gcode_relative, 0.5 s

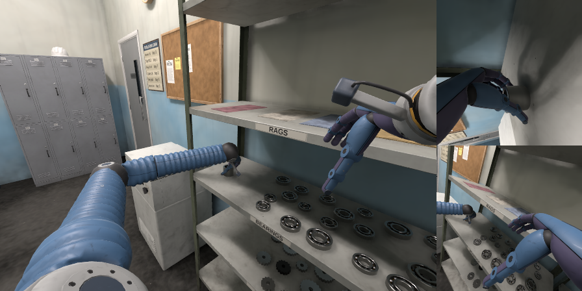R 430 197 1355, 14 49 -86, 87 35 34, 116, tips 15 -27 139, 23 111 142, 6 111 142, -11 112 137. L 718 797 1010, 1 58 -81, -99 -11 -9, 64, tips 15 -2 144, 23 -81 142, 6 -81 142, -11 -77 137. Camera 61 78 1502, 60 73 -33, 77 -64 -1

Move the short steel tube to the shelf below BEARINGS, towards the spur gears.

T1 G91 G1 X0.4 Y0.2 Z-0.1
T2 G91 G1 X-4.4 Y-0.4 Z19.6 A0.0 B0.0 C0.0 S48.6
T2 M100 (thumb) -1.6 0.5 0.3
